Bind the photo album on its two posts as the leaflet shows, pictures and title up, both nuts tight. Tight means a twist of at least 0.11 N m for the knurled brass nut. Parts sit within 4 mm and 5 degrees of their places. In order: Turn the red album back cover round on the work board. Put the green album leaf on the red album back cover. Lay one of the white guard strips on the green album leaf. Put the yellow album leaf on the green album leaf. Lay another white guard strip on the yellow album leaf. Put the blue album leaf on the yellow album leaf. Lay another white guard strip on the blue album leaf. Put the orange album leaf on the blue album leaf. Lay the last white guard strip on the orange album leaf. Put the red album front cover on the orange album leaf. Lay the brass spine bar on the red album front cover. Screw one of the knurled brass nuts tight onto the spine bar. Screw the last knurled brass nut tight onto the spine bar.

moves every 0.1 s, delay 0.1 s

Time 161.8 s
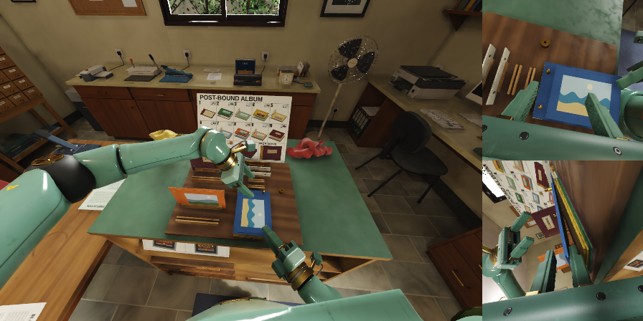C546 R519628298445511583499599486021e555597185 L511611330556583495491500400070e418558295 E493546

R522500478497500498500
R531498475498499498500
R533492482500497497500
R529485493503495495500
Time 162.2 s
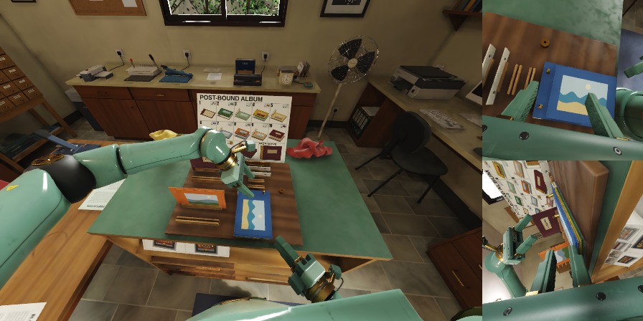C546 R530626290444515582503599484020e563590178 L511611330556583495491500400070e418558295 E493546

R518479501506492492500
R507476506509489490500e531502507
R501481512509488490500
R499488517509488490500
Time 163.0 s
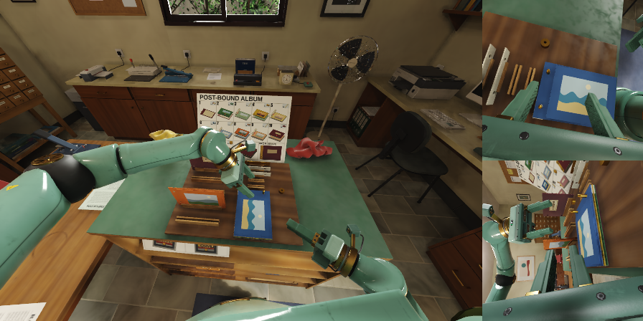C546 R534614301424518563533593514020e591598196 L511611330556583495492500400070e418558295 E493546

R499499522509487489500
R499499521509487489500
R499499521509488489500
R499499521509488489500
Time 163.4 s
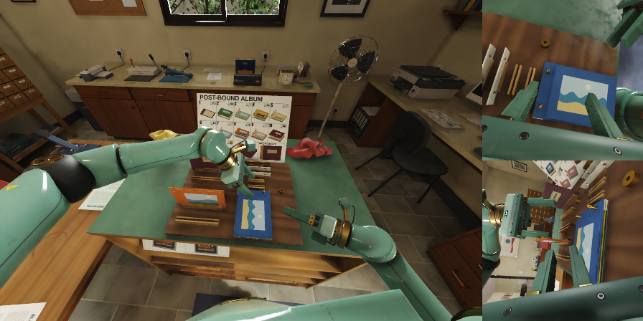C546 R534613311417523550543583534020e602601214 L511611330556583495492500400070e418558295 E493546

R498499522509487489500
R499500522509487489500
R500500522509487488500
R499500522509488488500
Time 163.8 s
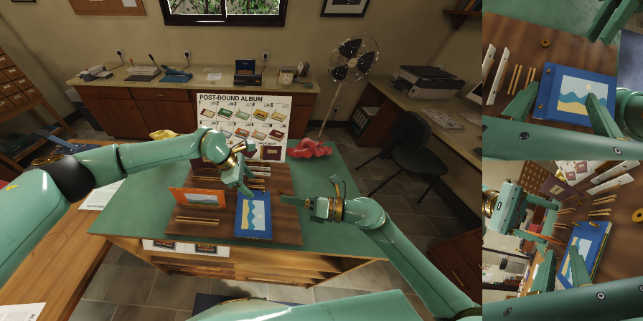C546 R533612321413532537548569554020e609600234 L511611330556583495492500400070e418558295 E493546

R498502522509488489500
R497505521509487489500
R496507522509487489500
R496508523509488489500
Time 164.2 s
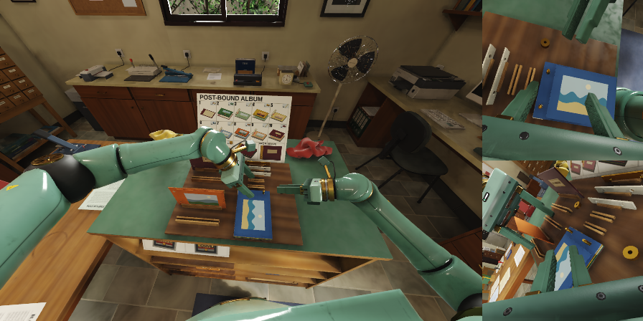C546 R532614331413542525546553571020e611596252 L511611330556583495492500400070e418558295 E493546

R496508523509488489500
R496509522509488489500e491492536
R496509522509488489500e490491534
R495508522509488488500e489490534
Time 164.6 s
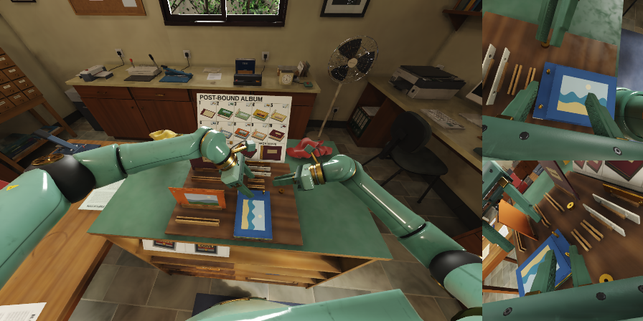C546 R530617341417553515539535585020e607593267 L511611330556583495491500400070e418558295 E493546

R496508523509488488500e489488534
R496509524509487489500
R496509524510487489500
R497508524510488489500
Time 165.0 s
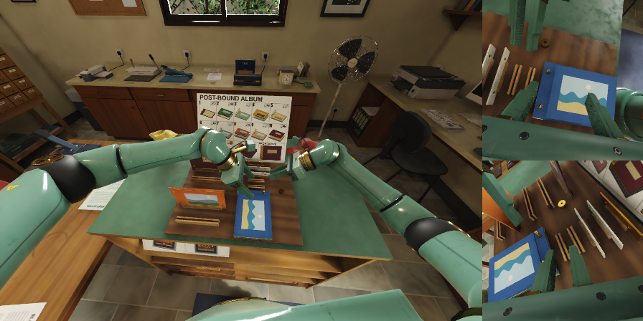C546 R528621352425565508525517595020e601588282 L511611330556583495491500400070e418558295 E493546

R497508523509488489500
R497508522508489489500
R497506517507492491500
R499503511505495494500
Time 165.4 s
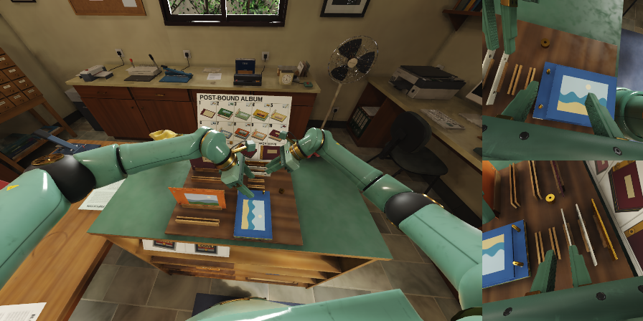C546 R527624361434575505511503599020e594582292 L511611330556583495492500400070e418558295 E493546

R500502505
R500501501
R500501499500500500500
hold
hold
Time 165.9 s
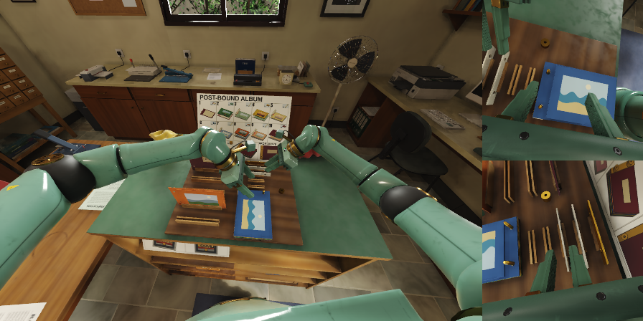C546 R527624362436577505509501600020e593582294 L511611330556583495491500400070e418558295 E493546

R500504500
R500508500
R499514499
R499518499501500500500
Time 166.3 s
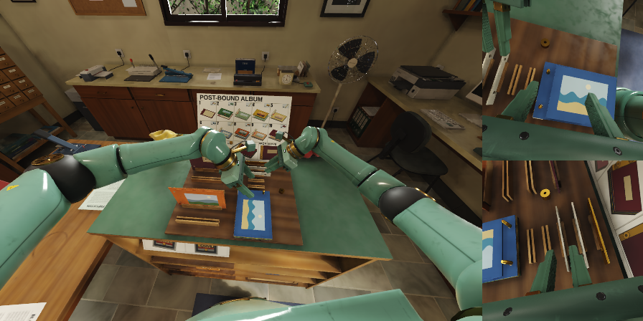C546 R527627362436577505509501600020e592583293 L511611330556583495491500400070e418558295 E493546

R500519500
R500518500
R500513499
R500508500
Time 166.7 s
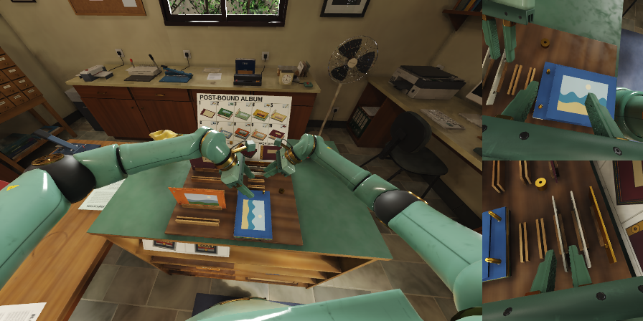C546 R527634362436577505508500600020e590585293 L511611330556583495491500400070e418558295 E493546

R500504500
hold
hold
hold
R500501500500500500480 L500500500500500500475
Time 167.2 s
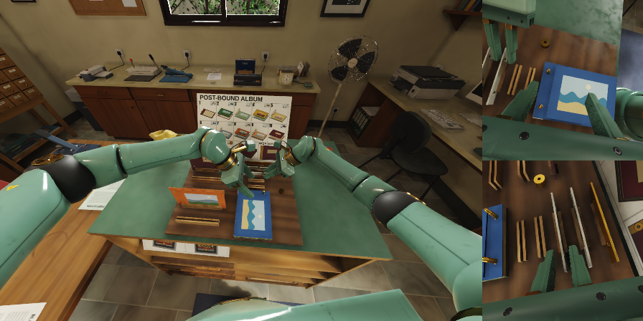C546 R527635362436577505508500600020e590585293 L511611330556583495491500400070e418558295 E493546

hold
L500501499
hold
R500498499
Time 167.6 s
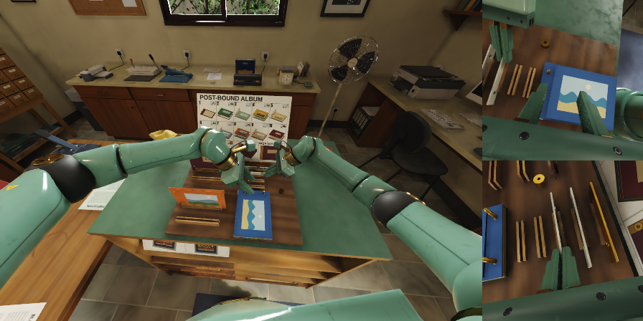C546 R527635362436577505508500600003e590585293 L511611330556583495491500400045e418558295 E493546

R501493499
R501487498499501501500
R500481496497502501500
R498480492495505502500
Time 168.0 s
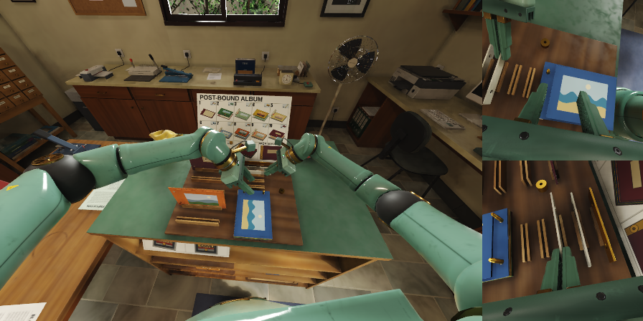C546 R527629361436576505510502599003e592584293 L511611330556583495491500400045e418558295 E493546

R498484486491509504500e511503491
R497488482488511505500 L500500500
R497488481487512506500 L500500500501501500500
R496488480488512506500 L500498500504504500500
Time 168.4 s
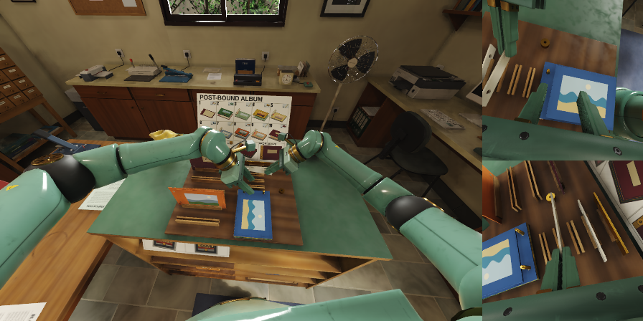C546 R526623355431573504525518595003e597585288 L511611330556583495491501400045e418558295 E493546

R496489480488512506500 L500496500508507500500
R496489481487512505500 L500495501511510500500
R496489481487512505500 L500494501512512500500
R497489482488513505500 L501493501512512499500
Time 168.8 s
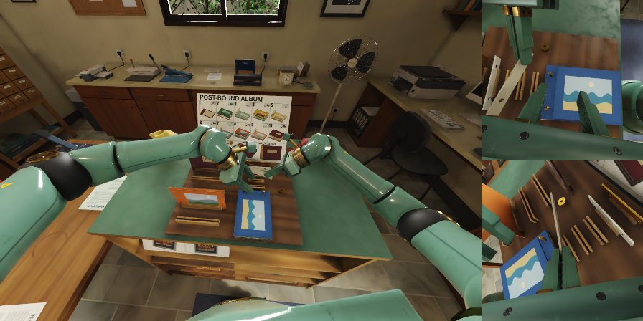C546 R524617346427568505540538583003e601588282 L511608331555583500477515404045e417556295 E493546

R497489481488512506500 L501494501513512499500
R497488481487512506500 L501494501513512500500
R496489481487512505500e504508485 L500493501513512500500
R496489482487512505500 L500493501512512499500
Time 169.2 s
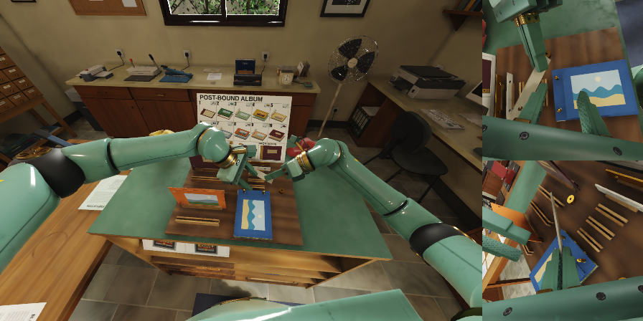C546 R523612338423563507551555566003e604591274 L511605331556582506460533414045e415554295 E493546

R496489481487512506500 L500493501512512499500
R497489481488512506500 L501493501513512500500
R497489482488513505500 L501493500513512500500
R497489482488512505500 L501492500512512499500
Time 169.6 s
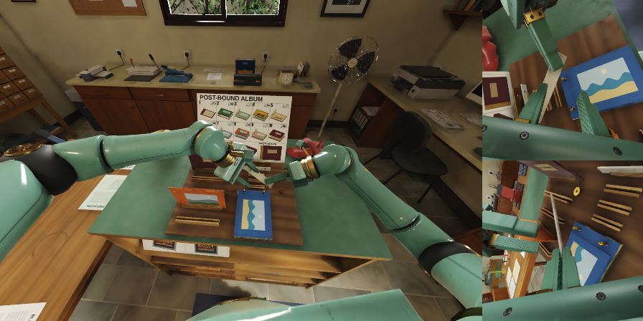C546 R522607330419558512557570543003e606594267 L511602332558581511446548431045e413552295 E493546

R496489482488512505500 L500493501512512499500
R497491485489510505500 L501495501510510500500
R498494490492507504500 L501497500507507500500
R499497494496504502500 L501498500504504500500
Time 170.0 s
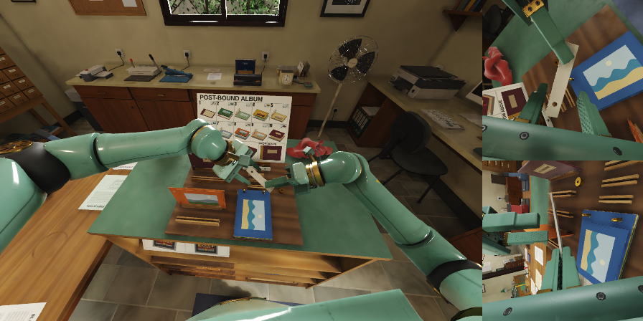C546 R520602324417554515556579523003e607597261 L512599332560578513437557448045e412550295 E493546

hold
hold
hold
L502503500
L504506500
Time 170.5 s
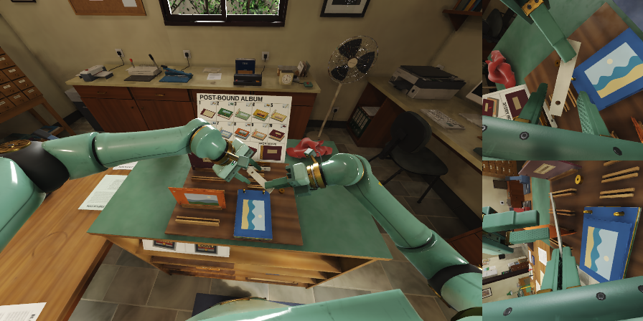C546 R520602323417554516556580521003e607597260 L512599332561578514436558449045e412550295 E493546

L507510501501500500500
L509512502
L507510501
L504506501
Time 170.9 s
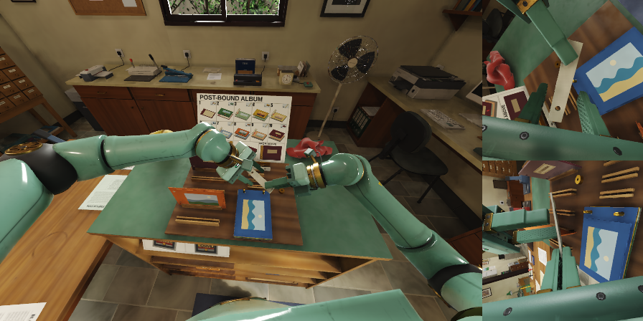C546 R520602324417554516556580521003e607597260 L515602333561578514436558450045e415553295 E493546

L502503500
hold
hold
L500501499500500500460
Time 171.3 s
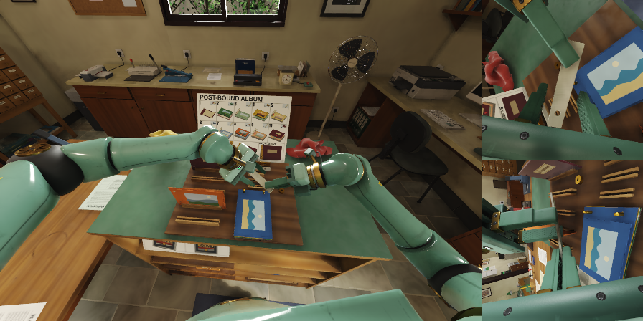C546 R520602324417554516556580522003e607597260 L516603333561578514436558450045e416553296 E493546

L500501500500500500460
L500501500500500500460
L500501500500500500490
L500501499500500500490
L500501499500500500490
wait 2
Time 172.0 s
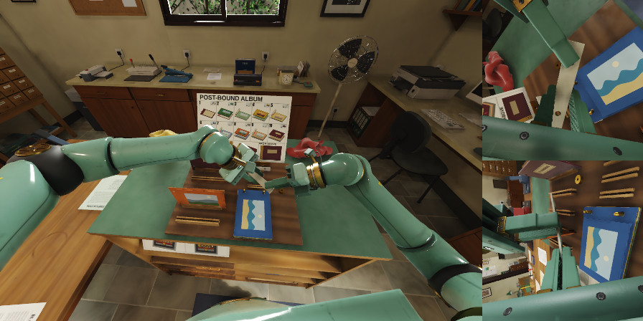C546 R520602323417554515556580521003e607597260 L516603333561578514436559450021e416553296 E493546

hold
hold
R500501500500500500529
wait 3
R502499499
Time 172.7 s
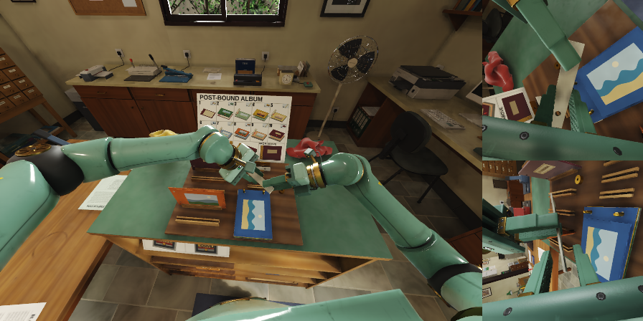C546 R520602324417554515556580521032e607597260 L516604333561578514436558450021e416553296 E493546

R506497498
R511494497501499500500 L499501500
R516491496502498500500 L499502500499498501500
R517493496504496499500 L499506499497494503500
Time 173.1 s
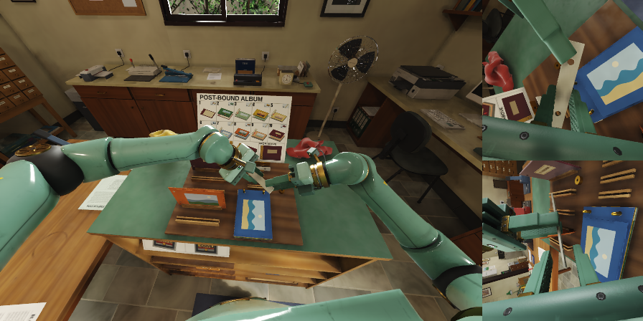C546 R524600323417554515556579523032e611594259 L516604333561578514436558449021e416553296 E493546

R514497497508493498500 L499509498494490505500
R510501498512491498500 L498512497492487507500
R507504497514489497500 L496513497492486508500
R506505497514489497500 L497513496492486509500
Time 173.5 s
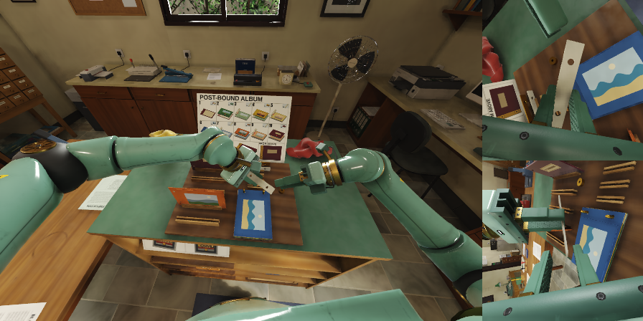C546 R529599322417555514555573540032e615591257 L515608332552584515442548434021e420551297 E493546

R506505498514489497500 L497513496491485509500
R506506498514488497500 L497514496491485509500
R507506498514488497500e504495499 L497513496492485509500
R506505498514489497500 L496513496492485509500
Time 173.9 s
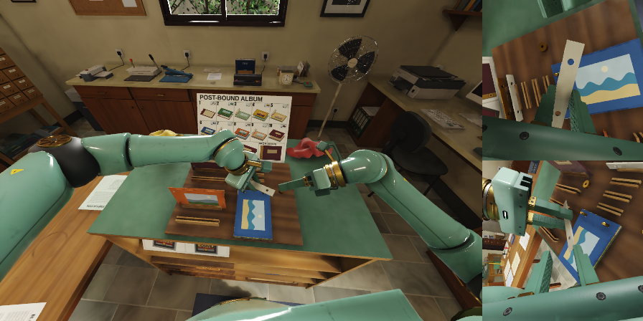C546 R532601321418556511549560563032e617588257 L513613331537592514453531417021e427550299 E493546

R506505498514489497500 L497513495492485508500
R506505498514489497500 L497513495491486508500
R507505498514489497500 L497513495491486508500
R507505498514488497500 L497512495492485508500
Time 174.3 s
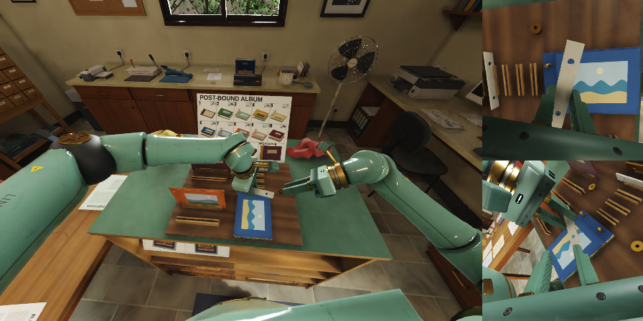C546 R535602320419558509539542582032e620586256 L512619329522597508471515406021e434550300 E493546

R506505497514488497500 L497512495492486508500
R506505497514489498500 L498510496493488507500e515504500
R506506498514489497500 L499508497495491505500
R507505499514489497500 L499505498497495503500
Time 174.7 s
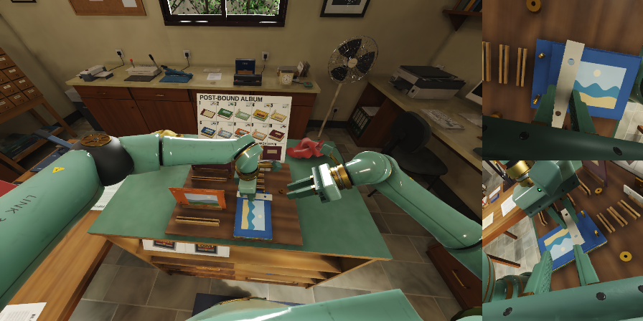C546 R538605319420559507525522594032e622583255 L511623327511599501489502401021e440552300 E493546

R506504498514489497500
R505504498511491498500 L500501499
R503504499508493498500
R502503499504496499500
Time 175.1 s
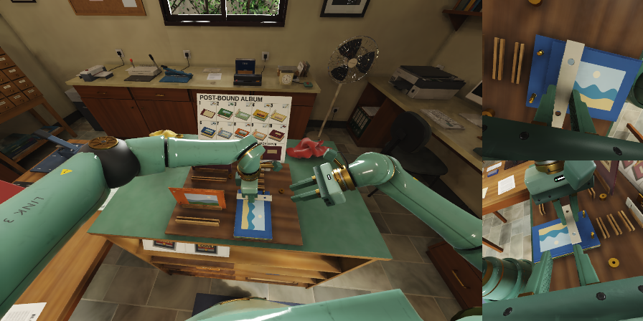C546 R540606319421561507511503599032e624581255 L511624327509600499492500400021e441552300 E493546

hold
R500501500500500500500
hold
hold
R500500499 L500502504
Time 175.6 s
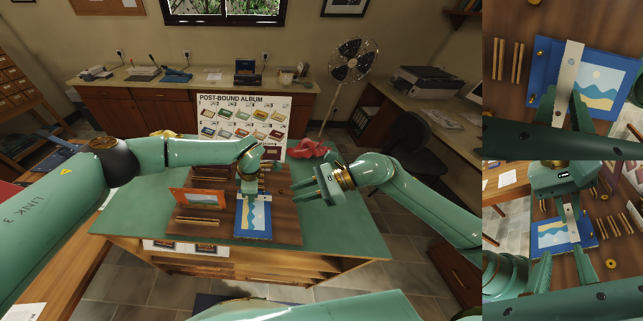C546 R541606319421561506508500600032e624581255 L511624327509600499492500400021e441552300 E493546

L500503509
L500504516
L501506521
L501506519
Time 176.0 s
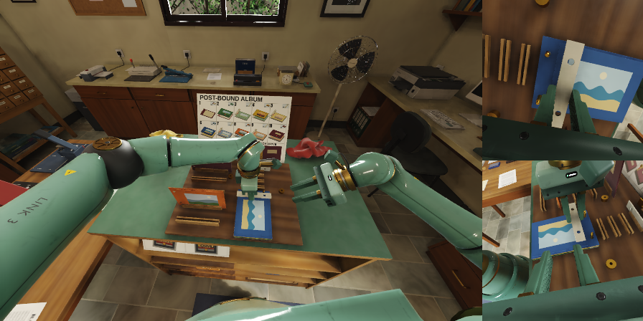C546 R541606319421561506508500600032e624581255 L511625332509600499492500400021e445553299 E493546

L501506516
L501506510
L500507504
L500510501501501500500
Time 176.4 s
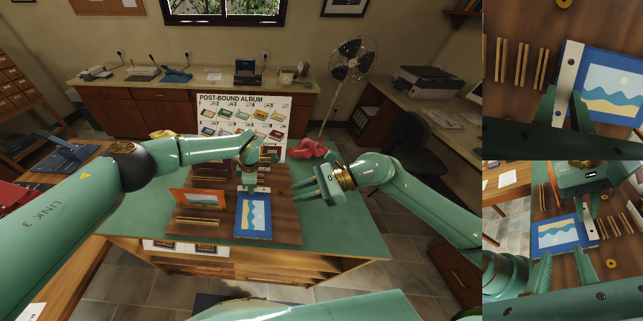C546 R541606319421561506508500600032e624581255 L511627338509600499492500400021e448555299 E493546

L500511500
L500510500
L499507500
L500505499
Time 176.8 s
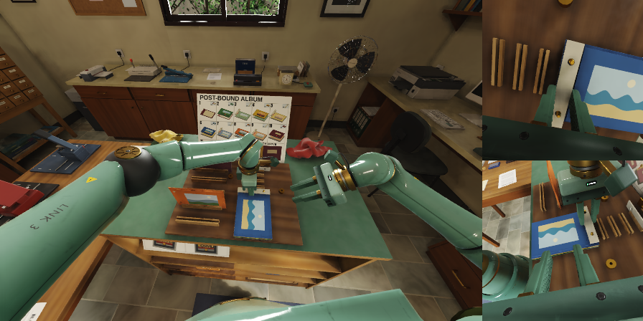C546 R541606319421561506508500600032e624581255 L511631338509600499491500400021e449557298 E493546

hold
hold
L500501500500500500514
L500501500500500499505
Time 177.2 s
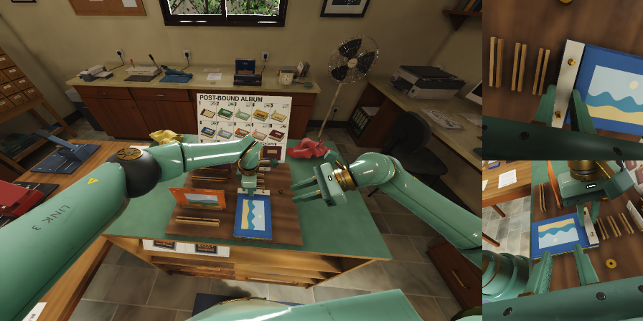C546 R541606319421561506508500600032e624581255 L511631339509600500491501400029e449557298 E493546

L500502499
hold
L500501500
L500497500
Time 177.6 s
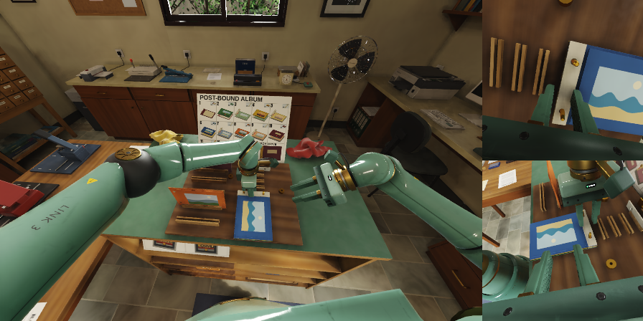C546 R541606319421561506508500600032e624581255 L511631338510600500491500400026e449557298 E493546

L500490500
L499479500500499499500
L499468500500500496500
L498460500499500492500
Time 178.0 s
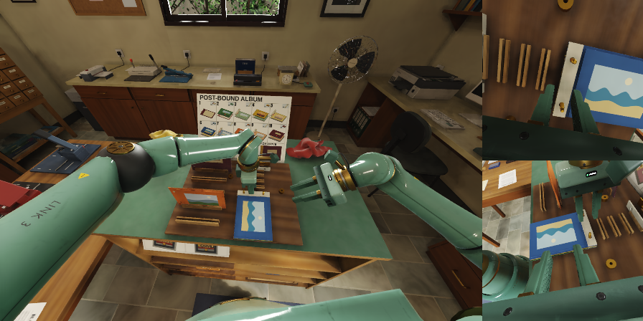C546 R541606319421561506508500600032e624581255 L511623338512599500491501400026e445552299 E493546

R499501500 L497456501499500488500
R495501500 L495453501498500486500
R488501501 L492454500498500485500
R474501502 L482463498498499486500
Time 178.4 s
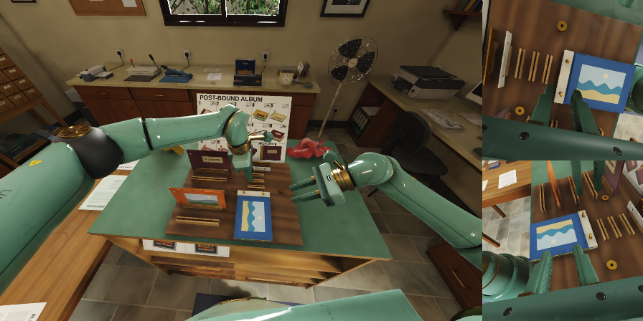C546 R538606319421561506508500600032e622582256 L509603338531595498491501400026e430546300 E493546

R462501502e479519520 L471472498499499487500
R453500503e472522524 L461480497499500489500
R450500503e469520527 L456485496498500490500
R449500504501500500500e466517527 L454487496498500490500
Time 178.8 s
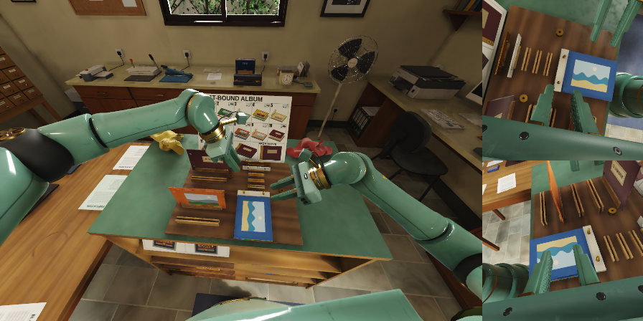C546 R519606320421562506508501600032e611591266 L494592337547588497492501400026e410546294 E493546

R450501504e464516526 L454488496499500490500
R451501503e463513525 L455487496499500491500
R454501503e464510522 L458489496498500492500
R465500502 L469491497499501494500
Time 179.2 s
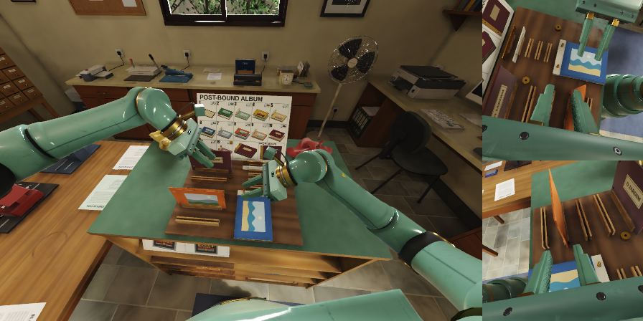C546 R498606322421562506508500600032e595597276 L475586336559581496493500400026e393547284 E493546

R478501501 L481495498500501496500
R490501501 L492499498499500498500
L498501499
hold
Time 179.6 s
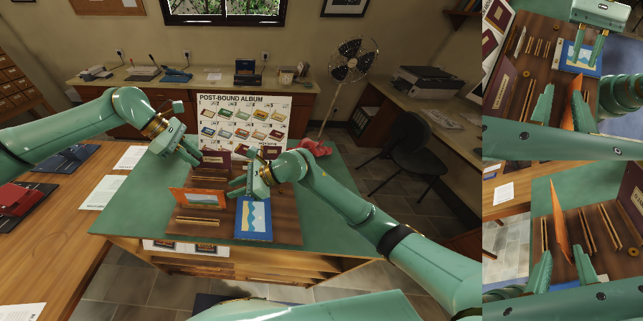C546 R491606323421562506508500600032e590598279 L469585335562578495492500400026e389547281 E493546

L500501500
R500502499
R498503499
R495506500
R490509501500501500500
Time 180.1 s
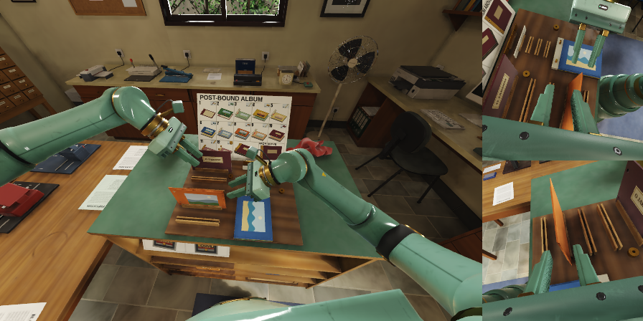C546 R491607322421561506508500600032e589598279 L469585335562579495492499400026e389547281 E493546

R485512501
R484513500
R486512500
R490509501
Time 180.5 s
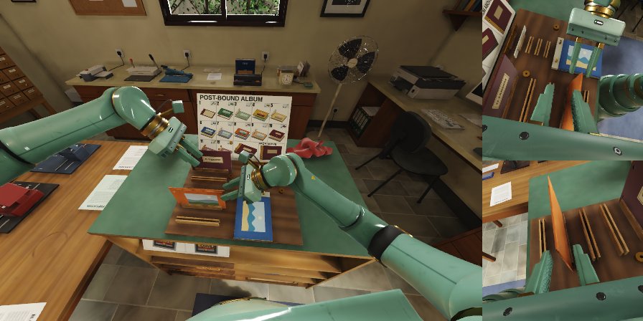C546 R485612323421561507509500600032e584600279 L469585335562579495492500400026e389547281 E493546

R494506500
R497503500
hold
hold
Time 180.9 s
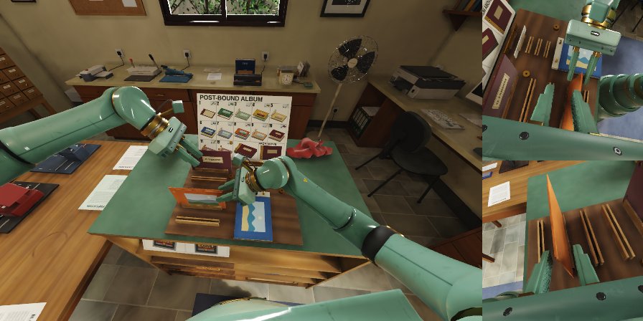C546 R482614323421562507509500600032e582601279 L469585335562579495492500400026e389547281 E493546

hold
R500501500500500500469 L500501499500500500540
L500501499500500500540
L500501500500500500533
hold
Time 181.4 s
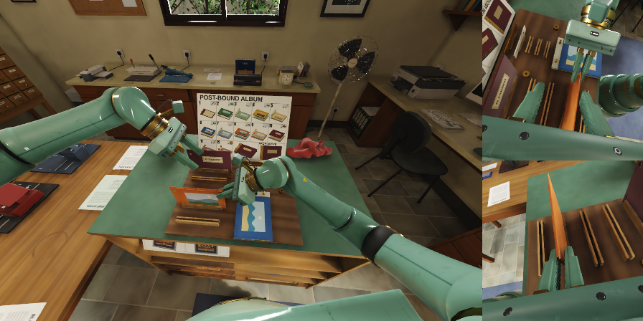C546 R482614323421562507509500600004e582601279 L469585335562579495492499400069e389547281 E493546

R501498499
R501493499 L500500499
R504487499
R511481499
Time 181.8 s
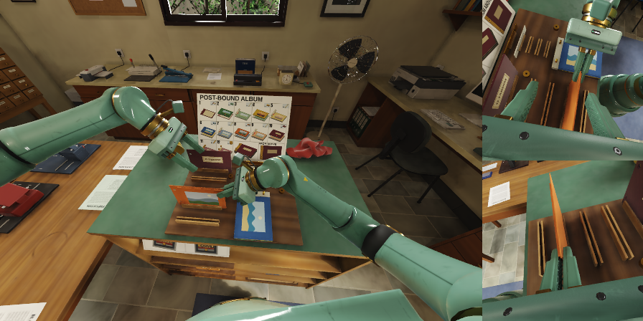C546 R483611323422562507509500600004e583600280 L469584335562579495492499400070e389547281 E493546

R523480498499501500500e518492501
R538483496e529492493
R547489494497502501500
R551493492493503501500
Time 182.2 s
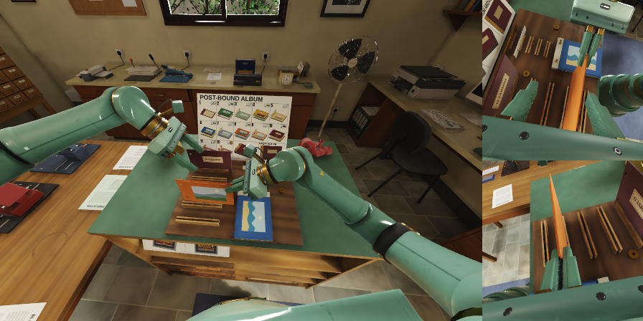C546 R495603322422562508510501599004e595596277 L469584335562578495492499400070e389547281 E493546

R552495491491505501500
R553496490491505501500
R551497490490505501500
R549498491490506501500e531483472
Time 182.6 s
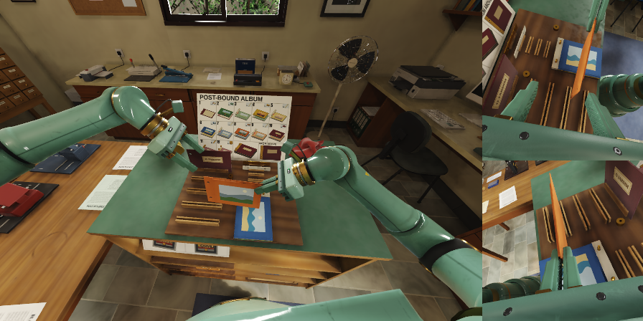C546 R518600318421561506518514597004e612590266 L469584335562578495492499400070e389547281 E493546

R539499493489507501500e522487476
R525502495487508503500
R514504498486510504500
R507505500485511504500
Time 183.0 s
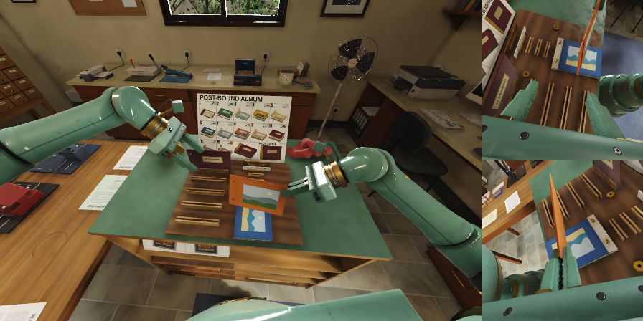C546 R532600316420559504528531591004e619587257 L469584335562578495492500400070e389547281 E493546

R504505500485511504500
R504505499486511505500
R504505499486511505500
R503506500486511505500
